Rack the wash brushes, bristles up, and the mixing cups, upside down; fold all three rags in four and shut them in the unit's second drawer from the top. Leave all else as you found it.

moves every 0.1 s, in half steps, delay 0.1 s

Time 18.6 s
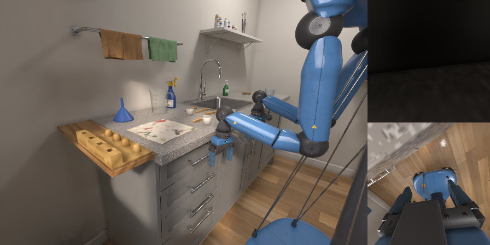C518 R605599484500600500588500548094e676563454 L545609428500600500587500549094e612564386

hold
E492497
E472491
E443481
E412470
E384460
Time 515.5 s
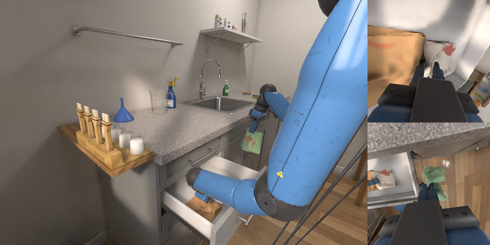C518 R596587473483598514567501575006e629565397 L537645413540577549552437558024e551564323

L497492494
L493484490
L488478484
L486472483497500503500
L489470483494500503505
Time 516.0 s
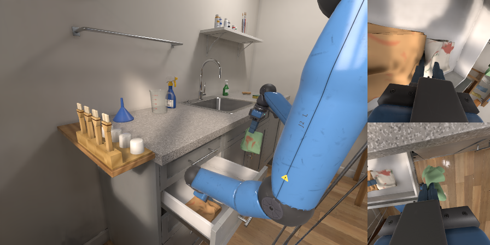C518 R596587473483598514567501575006e629565397 L534640410539578549552438558025e553565319

L492468483490500507500
L493464484486502511500
L499460487480502514500
L502456490477502516500
L500462492480502516500
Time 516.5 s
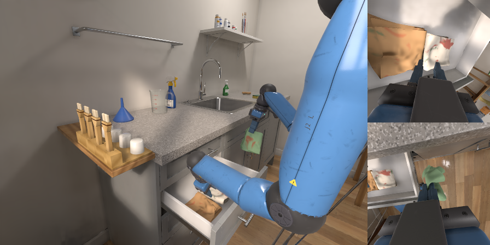C518 R596587473483598514567501575006e629565397 L533630405530588535559453566030e555565317

L499472493484500512500
L499484496490500507500
L500494500
hold
L500500500
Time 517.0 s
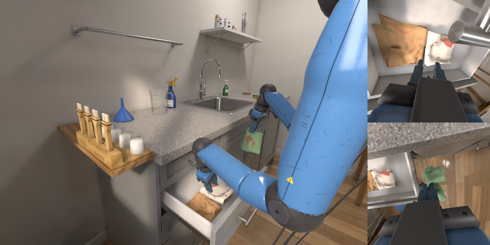C518 R596587473484598514567501575006e629565397 L533626405525593528562463569030e555565317

hold
R499504499500500497500 L499498496
R496514498 L497494491499500501500
R492528494500500494500 L491488484497500506500
R487540493499500493500 L486482477496500507500
R486546494499500490500 L485480473494500508500
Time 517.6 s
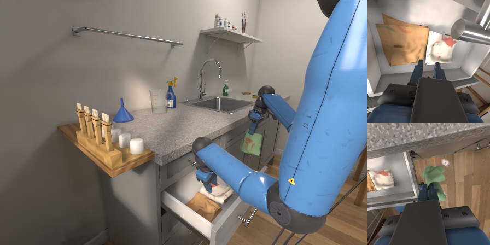C518 R595592472487598514567499575006e630565395 L531624402523594527562465570030e556565316

R486550494499500490500 L485478473494500508500
R485550493499500490500 L485478473494500508500
R485548493500500492500 L487478471494500508500
R483544491500500492500 L485480470494498508500
R482540487502502490500 L484478468494498508500
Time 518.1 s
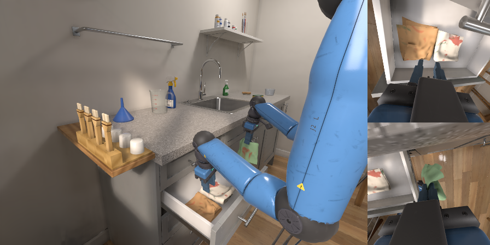C518 R590606470496599513566493574006e630565394 L527618394515596522565474572030e558565312

R478536482504502490500 L484478471494500508500
R477532478506500489500 L484480471494500508500
R474526475506500489500 L484480471496500507500
R471522472507500487500 L482480470496500507500
R471520472509500489500 L484482468494500508500
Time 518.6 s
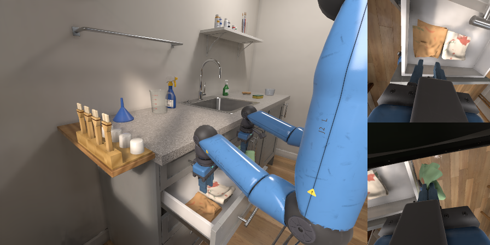C518 R584615464507598517566482573006e630565392 L523612386508598517566482573030e560565308

R470522471509500489500 L484484468496500510500
R470522471510500488500 L484484466497500508500
R470522471510500488500 L484486466496500507500
R472524471509502489500 L485488467497500506500
R472526471510500490500 L485488467498498507503
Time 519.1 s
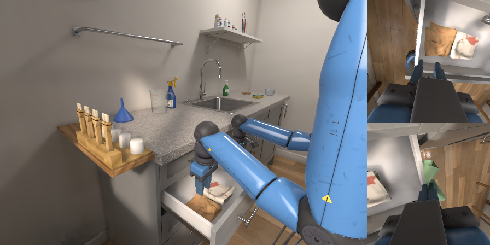C518 R576621456519595527563467571006e629565393 L519607376500599513567490574030e564565304

R471526470510500490500 L485488467497498508500
R471526470510500490500 L484488466496500507500
R472524471512500489500 L484488466496500507500
R472524471512500489500 L484488466497500508497
R477520475509500492500 L487490471
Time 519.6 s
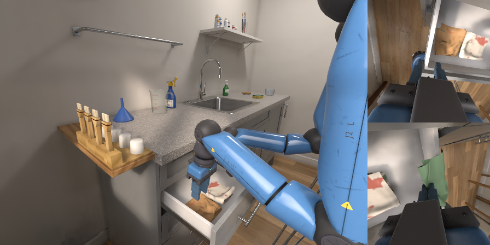C518 R569628449528589536560455566006e625565394 L515604368494599511567496574033e567564301

R482516481506500494500 L491494481498500504500
R490510487503500497500 L496496490
L499498496
hold
hold
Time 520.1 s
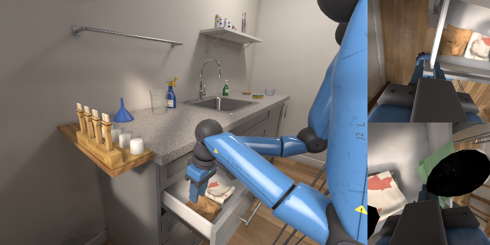C518 R565631444532586541557448564006e620564395 L512603363491599510567499574028e569564299

hold
hold
hold
hold
hold
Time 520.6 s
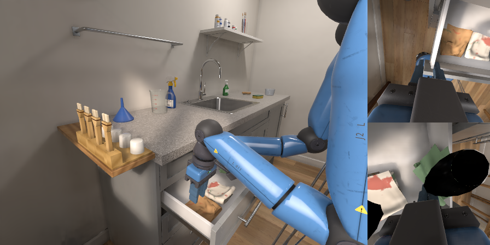C518 R565631444532586541557448564006e620565395 L512603363491599510567499574028e569564299

hold
hold
hold
hold
hold
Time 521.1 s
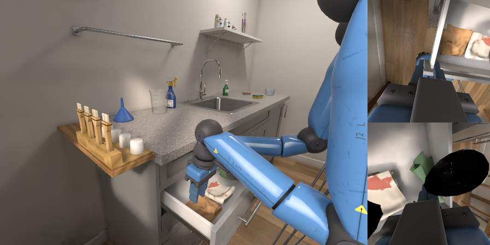C518 R565631444532586541557449564006e620565395 L512603363491599510567499574028e569564299

hold
hold
R494502497501500499500
R489504494503500497500
R485508490504500496500
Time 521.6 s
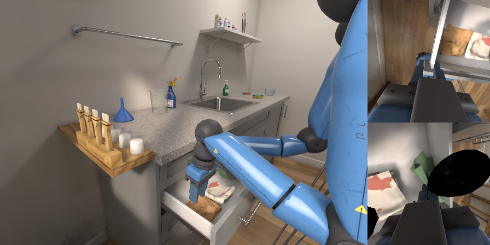C518 R564632444532585541557448564006e620564395 L513603363491599510567499574028e569564299

R481510485506500494500
R478512482507500493500
R478512480507498493500
R479512481507498493500
R479512484507500493500
